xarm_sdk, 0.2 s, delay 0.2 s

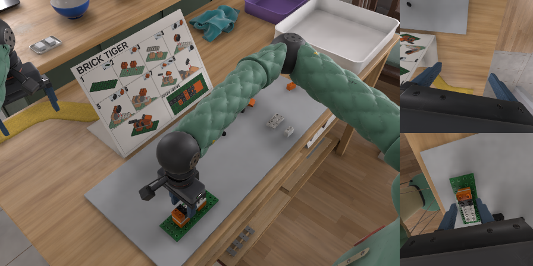R 503 180 71, 0 0 -100, 99 13 0, 44. L 821 367 266, 0 0 -100, 0 100 0, 110. Camera 126 427 829, 52 -42 -74, -64 -76 -2
right.set_servo_cartesian([503.0, 179.9, 70.7, -179.8, -0.2, 97.7])
right.set_gripper_position(343)
left.set_servo_cartesian([820.5, 367.1, 265.7, -180.0, -0.1, -180.0])
left.set_gripper_position(850)

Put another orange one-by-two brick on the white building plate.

right.set_servo_cartesian([519.0, 123.9, 94.6, -180.1, -0.5, 104.7])
left.set_servo_cartesian([820.4, 366.6, 265.9, -180.0, -0.2, -180.0])
